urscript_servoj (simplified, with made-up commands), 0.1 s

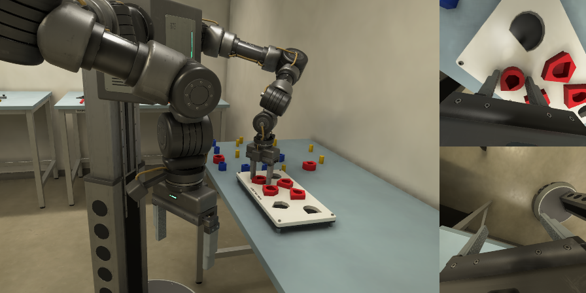R joints 103 76 -125 122 -69 -9 -114, 346 -476 1007, 0 0 -100, -92 38 0, 110. L joints 78 15 -117 111 -65 -21 70, 386 129 898, 1 1 -100, 92 -40 0, 55. Torso joints 885. Base. Camera 538 -934 1357, -27 91 -31, 96 29 4
right: servoj([1.7980, 1.3325, -2.1855, 2.1372, -1.2064, -0.1606, -1.9913])
right: rq_move(0)
left: servoj([1.3694, 0.2698, -2.0506, 1.9386, -1.1385, -0.3750, 1.2240])
left: rq_move(126)
set_torso([0.885])
set_base([0.000, 0.000, 0.0000])

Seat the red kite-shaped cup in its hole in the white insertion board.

left: servoj([1.3790, 0.2734, -2.0465, 1.9513, -1.1454, -0.3696, 1.2329])
set_base([0.000, 0.000, -0.0001])
